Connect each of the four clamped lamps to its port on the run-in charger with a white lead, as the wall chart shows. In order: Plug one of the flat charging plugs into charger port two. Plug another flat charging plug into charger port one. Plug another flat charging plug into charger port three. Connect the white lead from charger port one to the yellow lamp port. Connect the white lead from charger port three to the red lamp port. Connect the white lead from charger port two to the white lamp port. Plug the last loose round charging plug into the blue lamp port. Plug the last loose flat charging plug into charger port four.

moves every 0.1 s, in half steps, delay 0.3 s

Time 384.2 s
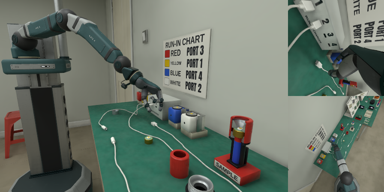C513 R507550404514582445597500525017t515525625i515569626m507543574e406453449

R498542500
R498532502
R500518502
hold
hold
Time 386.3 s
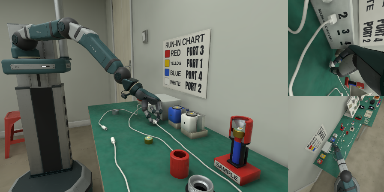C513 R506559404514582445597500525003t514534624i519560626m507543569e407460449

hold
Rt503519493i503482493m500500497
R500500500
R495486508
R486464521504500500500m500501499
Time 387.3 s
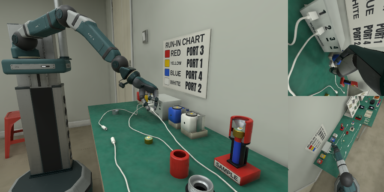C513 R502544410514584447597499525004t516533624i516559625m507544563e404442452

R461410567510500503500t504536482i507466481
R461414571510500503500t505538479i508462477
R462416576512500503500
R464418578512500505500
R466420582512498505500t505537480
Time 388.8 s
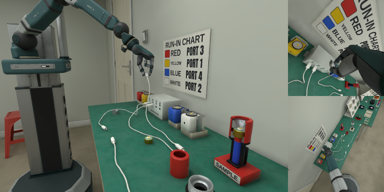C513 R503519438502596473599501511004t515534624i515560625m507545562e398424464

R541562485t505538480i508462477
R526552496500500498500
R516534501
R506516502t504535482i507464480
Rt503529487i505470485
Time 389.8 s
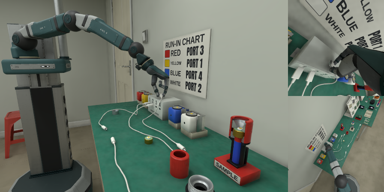C513 R516540432501597476600500505004t515534624i516560625m507545561e409451460

R500500500t501509497i501489496
R502500498506508498500t501507498i501492497
R502502498512516499500t501506499i501494498
R500504498518524499500t500505499m499499502
R500504496522528498500t500505499i500495499m499499503
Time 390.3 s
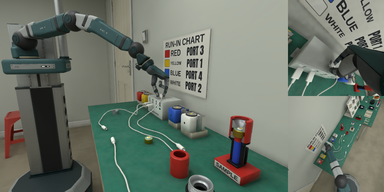C513 R516540432501597477600500503005t515533624i516560625m507545562e409451460

R500502496522532498500i500496499m500499503
R500502496522532498500t501504499m500500503
R498502496522532496500
R496504496523532494500m500500502
R496500496521532491500t500504499
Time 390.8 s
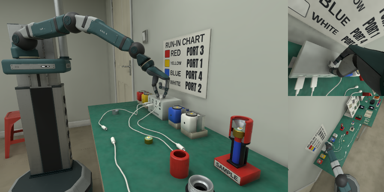C513 R516540432499600496598500479005t515532624i515561626m507544566e409453459

R496498496521530491500
R496500496521530491500
R496502496521530489500
R496502496521530487500
R496500496521530485500
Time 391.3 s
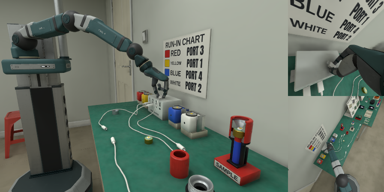C513 R516541432508599514588500453005t515532624i515560626m507544567e408451458

R494500498519528483500
R494502498519528483500
R494504498519528481500
R494502498520526479500
R494504500520524479500
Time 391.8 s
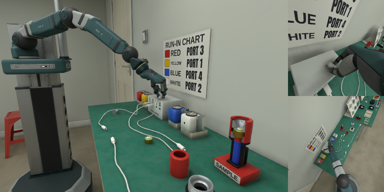C513 R515541432526593527573500432005t515532624i515560626m507544567e407447457

R494504500520524477500
R494504500520522475500
R494502498518522473500
R494504498518520471500
R494506500518518469500
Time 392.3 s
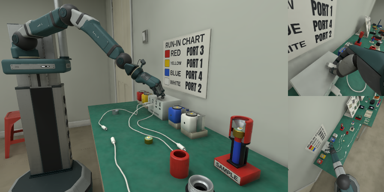C513 R515541432550580534556500417005t515532624i516560626m507544567e406445457

R496506500516516469500
R496506500516514469500
R496508500516512467500
R496508502514510467500
R496506502512508473500t500504499i501496499
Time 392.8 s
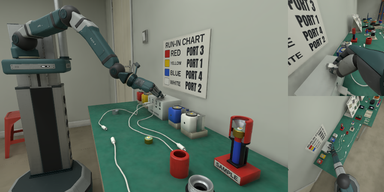C513 R515542432574558535543500410004t515533624i516559625m507544567e407447456

R496504500510506479500t500505499
R498504500t500504499m500500499
Rt500503499i500496499m499500500
R500502500500500498500
R500504500m500500501
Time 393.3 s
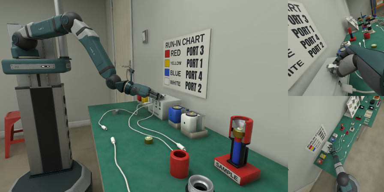C513 R514542432586538534537500407004t515533624i516560625m507544567e408454456

hold
hold
hold
Rt500510497i502490497
Rt501519494i503481493
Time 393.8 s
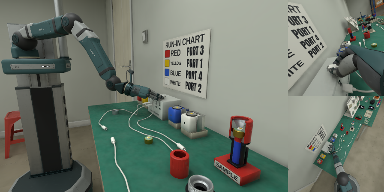C513 R514543432586537534537500407005t516532624i516560626m506544568e409455456

Rt502529488i505472487m500500498
R496500500t503535484i507467482m500500497
R484490495500502502500
R469480486500502504500i507466482m500501497
R449478478498504504500t503528488i505472487
R436486473498506506500t503521492i504479491m500500497
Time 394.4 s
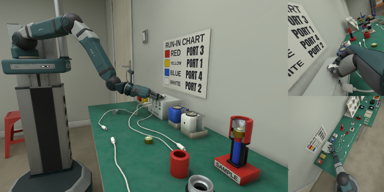C513 R514543432586537534537500407003t516534624i516559625m506544566e408453456

R428496471498506506500t503520493i503481492m500500498
R430502471498508506500t503523491i502477490m500500499
R443522478t504527489i503474488
R465544485500504504500t505530487i503471485
R484556493t508532485i501468482m500500501
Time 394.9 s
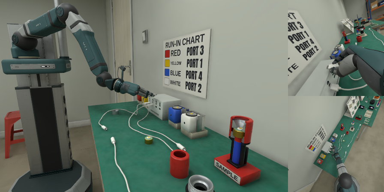C513 R499540426586542529532500405004t514533624i517559626m506545562e404443452

R498550498t509526489i503474487
R500532502t508519493i502481492m500501499
Rt507516495i502485495m500501499
hold
Rt502517494m500500501
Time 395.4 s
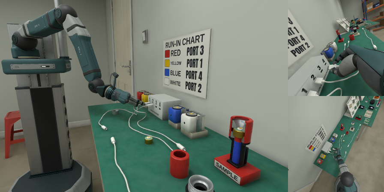C513 R493550423586544527530501405004t513533624i516559625m506545562e405450450

hold
hold
Rt500516495i503483493
hold
hold
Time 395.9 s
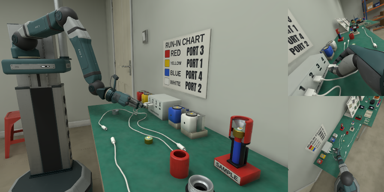C513 R493551423586544528530501405004t517534624i515560626m507546562e405450449

hold
hold
hold
R514508505500498498500
R529516510
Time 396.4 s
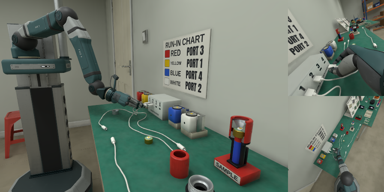C513 R493551423586544528530501405005t517533624i516559625m507546562e405450450

R535518513500496498500
R531512510
R524504508502498500500
R520500507
R516500505500498500500
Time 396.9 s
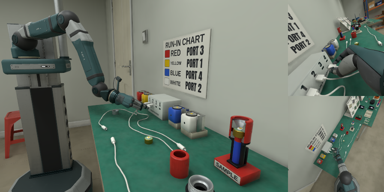C513 R498554425586543529532500405005t517533624i516559625m507546562e407456451

R514500505
R510500505t500517494i503484494
R508498507500498500500
Rt501521493i503481493
Rt502524491i504477491m500499500
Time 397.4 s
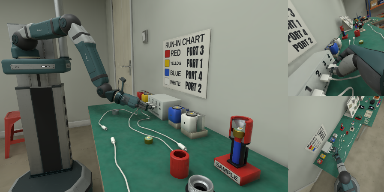C513 R503554427585542531534501406005t516533624i516559625m507546562e408457452

Rt503527489i505474488
Rt504529487i506470485
Rt505532485i507467483
Rt505534484i507466482
R504500502t506536482i508464480
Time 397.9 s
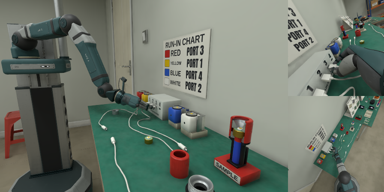C513 R503554427585542531534501406003t514534624i516559625m507545562e408457452

R508498505502500502500t506538480i508462478
R514496507t506538479i508462477
R519496509504498504500
R521498512506498506500
R519500511
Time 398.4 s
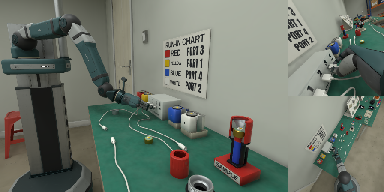C513 R504553427585543532534502406003t514535624i516560625m507545562e408457453

hold
R508502505498498498500
R500502502494498496500
R498502500494500494500
R496502498496500494500
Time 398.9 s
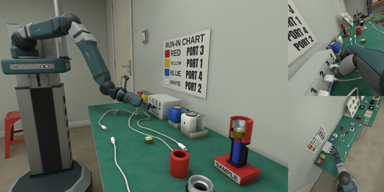C513 R505553428583544533534505406002t512536623i516560625m507545562e408456453

hold
hold
R500500500t505532485i507466482
R502500502502500502500t504526489i505472487m500501499
Rt502519493i503480492
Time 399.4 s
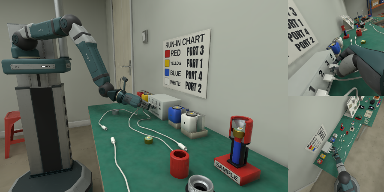C513 R505554428585542532534501406002t514535623i516560625m507545562e408457453

Rt502518494
hold
R502500502m500499501
Rt502516494i503484494
Rt501506498i501494498m500501500
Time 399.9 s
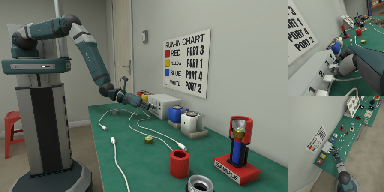C513 R505553428585543532534502406004t513534624i516559625m507546562e408457453

Rt500499500i500501500m500501499
Rt500497500i499503500
Rt500495500i499504500
Rt502494500i500506499m500501503
Ri500504500m500499505
Rt502494501i500502500m500498506
R498500500m500498508
